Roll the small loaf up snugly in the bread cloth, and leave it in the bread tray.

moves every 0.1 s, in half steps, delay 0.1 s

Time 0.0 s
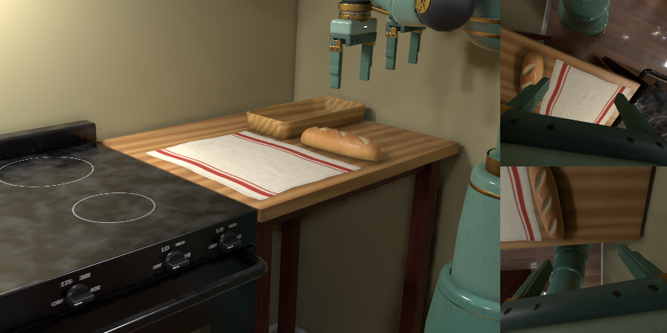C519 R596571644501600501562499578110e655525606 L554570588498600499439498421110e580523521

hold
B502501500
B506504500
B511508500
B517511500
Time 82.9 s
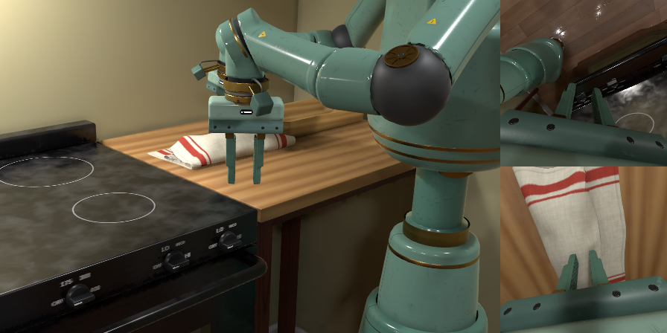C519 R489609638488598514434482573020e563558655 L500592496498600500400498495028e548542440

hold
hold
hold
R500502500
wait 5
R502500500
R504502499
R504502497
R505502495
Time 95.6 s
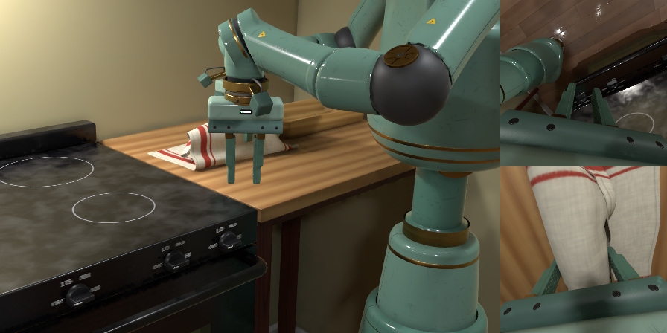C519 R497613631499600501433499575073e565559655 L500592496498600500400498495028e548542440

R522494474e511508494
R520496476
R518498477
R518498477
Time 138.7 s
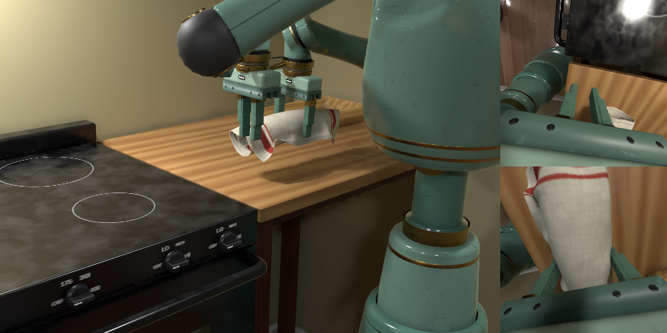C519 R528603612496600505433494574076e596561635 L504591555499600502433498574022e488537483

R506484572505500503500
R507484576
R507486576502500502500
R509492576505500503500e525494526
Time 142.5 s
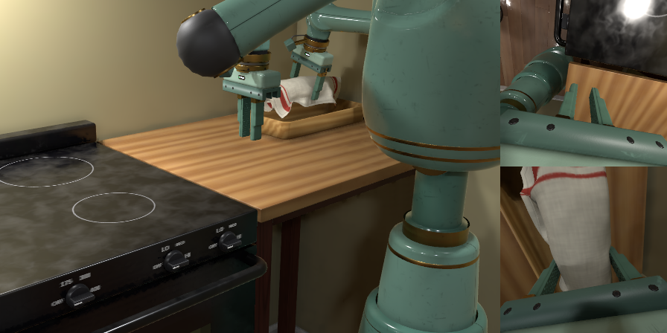C519 R542602709482596521434473570076e616546663 L504591555499600502433498574022e488537483

R498524498510498508500
R495524497509498507500
R498524498507498505500
R500522500505498503500
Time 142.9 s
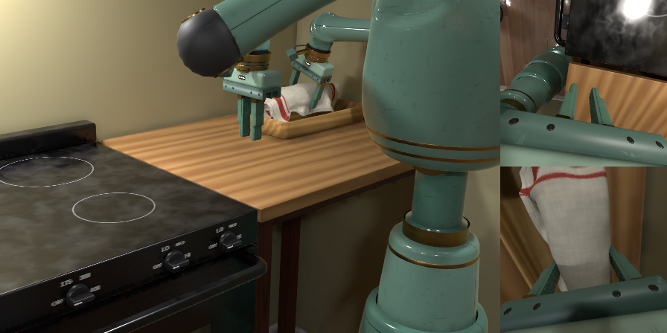C519 R540607709476593526434464566076e618549661 L504591555499600502433498574022e488537483

R502520502
R502516500502500502500
R502514498
R502514498
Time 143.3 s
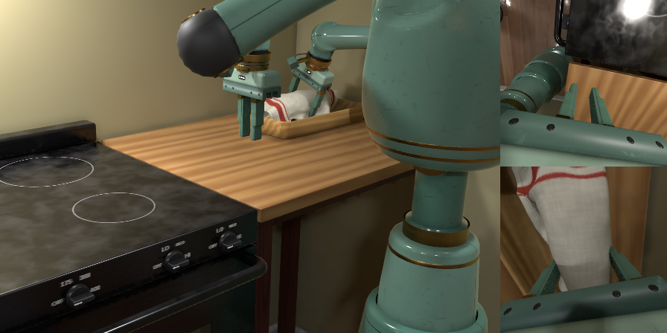C519 R541612710474592528434462565076e619550660 L504591555499600502433498574022e488537483

R502514498
R504512497
R504510497498500498500
R505506495497500496500
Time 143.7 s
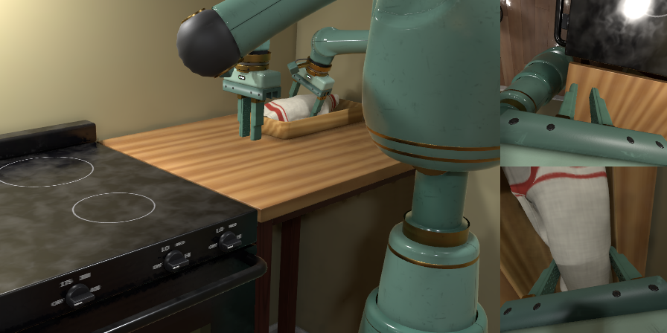C519 R541615709474592529434462564076e619551659 L504591555499600502433498574022e488537483

R505504493495500495500
R505504493493500493500
R505504495491500493500
R508506497490500492500
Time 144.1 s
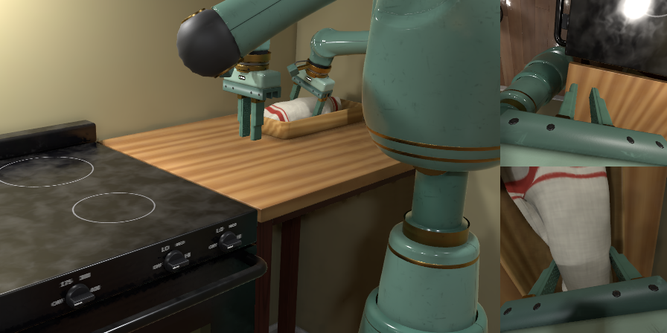C519 R542617708478594525433466566076e617551659 L504591555499600502433498574022e488537483

R505506495490500492500
R505504493490500492500
R507502493490500490500
R507502493488500488500
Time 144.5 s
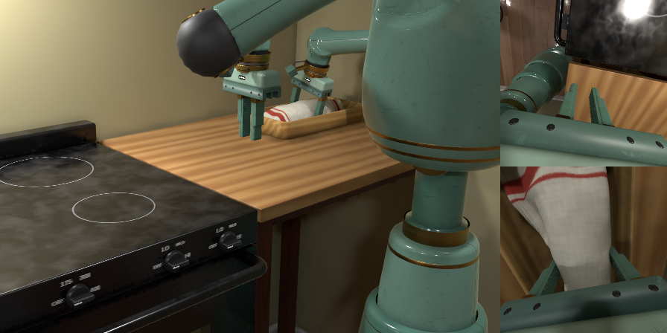C519 R543618707483597518431475568076e613549659 L504591555499600502433498574022e488537483

R505504493488500488500
R503504493488500490500
R503504491488500490500
R505504493490500492500
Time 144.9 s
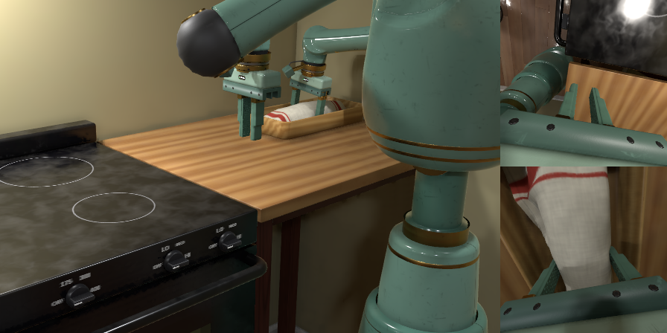C519 R544620705492599509429487570076e607547659 L504591555499600502433498574022e488537483

R503502495493500493500
R504502497495500495500
hold
hold
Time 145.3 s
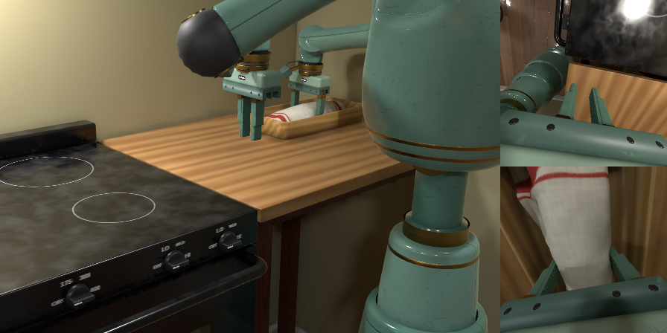C519 R545620704497600504429495570076e601545658 L504591555499600502433498574022e488537483

hold
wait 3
R502502500500500500510
hold
R500500500
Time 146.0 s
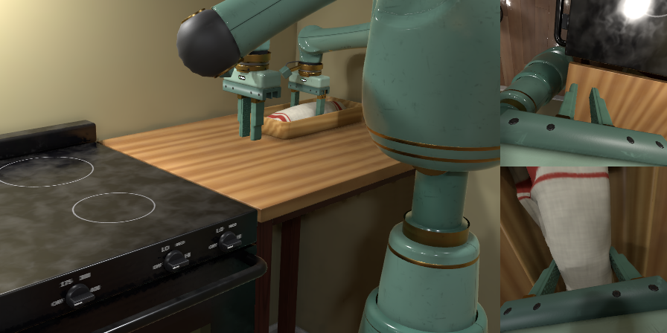C519 R545621704497600503429496570081e601545658 L504591555499600502433498574022e488537483

hold
R498498500500500500504
hold
R498498502500500500504
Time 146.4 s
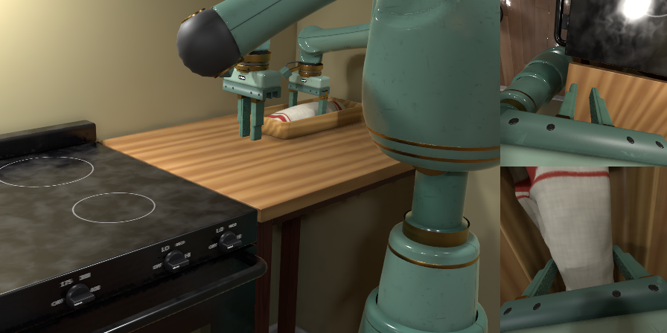C519 R545621704497600503429496570090e601544658 L504591555499600502433498574022e488537483

hold
R500498502
R500494502
R500490502
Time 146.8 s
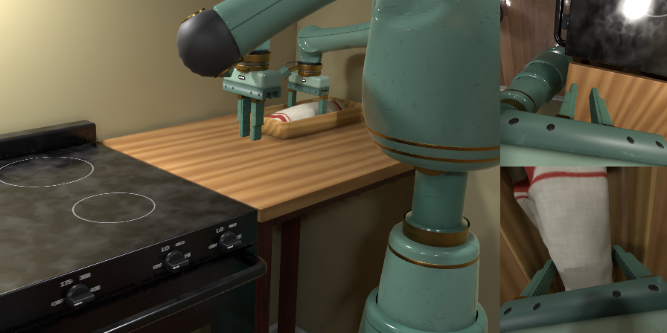C519 R544621705497600503429496570094e600544658 L504591555499600502433498574022e488537483

R500484500
R500478500
R500472500
R500468498
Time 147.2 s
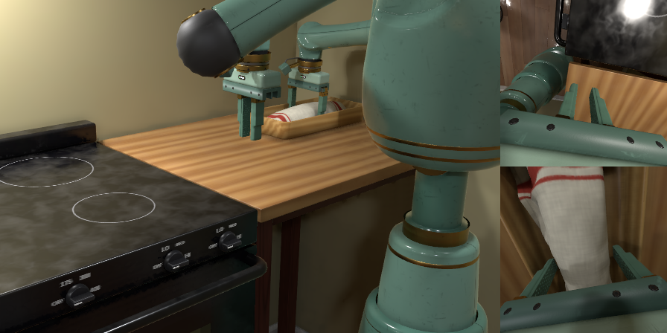C519 R544617705497600503429496570094e601544659 L504591555499600502433498574022e488537483

R502464498
R502462498
R500460498
R499462496500502500500
